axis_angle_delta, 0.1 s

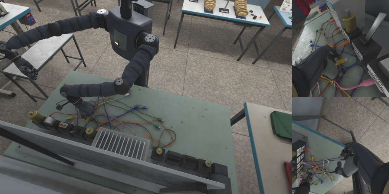R 656 -243 154, -24 91 -34, 9 -33 -94, 10, tips 18 29 107, 18 65 108, 6 43 74, -10 41 66, -22 40 59. L 602 188 36, 22 12 -97, 45 -89 -1, 5, tips 18 -32 107, 19 -59 109, 7 -45 63, -10 -43 56, -22 -41 51. Base. Camera 683 678 862, -46 -34 -82, -65 76 5

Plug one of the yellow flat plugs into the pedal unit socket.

right position: 0.0 0.0 0.0; gripper: 1.1; thumb: 0.0 0.0 -0.1; index: 0.0 0.1 0.0; middle: 0.0 0.0 0.0; ring: 0.0 0.0 0.0; little: 0.0 0.0 0.0
left position: 1.4 0.6 -0.6; rotation: 0.17 -0.01 0.99 3.0; gripper: 0.0; thumb: 0.1 -1.9 -1.2; index: 0.4 1.9 -1.3; middle: 0.0 0.0 0.0; ring: 0.0 0.0 0.0; little: 0.0 0.0 0.0
base: 0.0 0.0 0.0
